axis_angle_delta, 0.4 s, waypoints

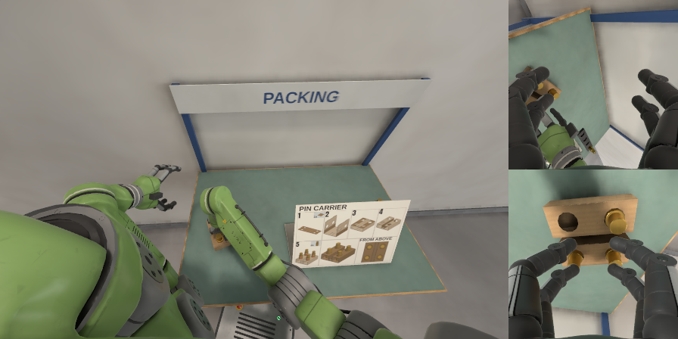R 364 210 127, 12 8 -99, -56 83 0, 37, tips 18 -26 147, 18 27 147, -18 26 147, -18 -26 147. L 372 381 331, 71 0 -71, 71 0 71, 103, tips 19 60 147, 18 -59 147, -18 -59 146, -18 59 146. Base. Head 14 50. Camera 106 22 835, 62 16 -77, 24 -97 0

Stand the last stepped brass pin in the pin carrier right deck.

right position: 10.6 -12.7 1.8; rotation: -0.13 -0.02 -0.99 18.6; gripper: 3.8; thumb: 0.0 -0.1 0.0; middle: 0.0 0.0 0.0; ring: 0.0 0.0 0.0
left position: 0.0 0.0 0.0; rotation: 0.90 -0.35 0.25 0.1; gripper: 10.3; thumb: 0.0 0.0 0.0; index: 0.0 0.0 0.0; middle: 0.0 0.0 0.0; ring: 0.0 0.0 0.0
base: 0.0 0.0 0.0
